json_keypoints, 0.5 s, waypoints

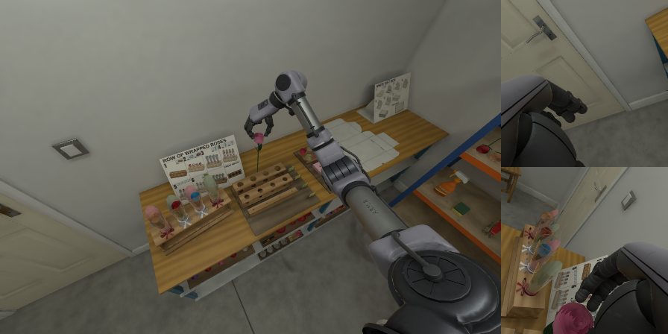R 561 -497 511, 1 1 -100, 67 74 1, 38, tips 15 20 124, 23 73 125, 5 73 126, -12 41 59, -27 39 53. L 476 359 333, 0 0 -100, -100 0 0, 96, tips 15 12 123, 26 -105 124, 5 -106 125, -16 -106 122, -40 -102 103. Base. Head -48 52. Camera 210 -56 1024, 41 -46 -79, -74 -67 0
{"right": {"points": [559.6, -497.3, 631.0, 541.1, -518.1, 510.8, 580.0, -475.1, 511.3], "thumb": [14.8, 19.8, 124.5], "index": [22.8, 73.0, 125.5], "middle": [5.0, 72.5, 125.7], "ring": [-11.6, 41.2, 59.2], "little": [-27.4, 38.7, 53.3]}, "left": {"points": [476.0, 358.5, 453.1, 417.9, 358.7, 333.1, 533.9, 358.7, 333.1], "thumb": [15.0, 12.0, 123.1], "index": [25.9, -105.4, 124.4], "middle": [5.0, -106.2, 125.3], "ring": [-16.1, -106.3, 121.7], "little": [-39.7, -102.0, 103.2]}, "base": [0.0, 0.0, 0.000], "head": [-0.839, 0.908]}

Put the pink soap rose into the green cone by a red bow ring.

{"right": {"points": [651.9, -330.2, 683.8, 638.4, -345.5, 563.5, 665.9, -311.9, 564.0], "thumb": [15.3, 26.3, 123.7], "index": [22.9, 69.8, 125.0], "middle": [5.0, 69.2, 124.2], "ring": [-11.5, 41.2, 59.1], "little": [-27.4, 38.7, 53.2]}, "left": {"points": [476.1, 358.6, 453.2, 418.0, 358.6, 333.2, 534.0, 358.7, 333.1]}, "base": [0.1, 0.2, 0.000]}
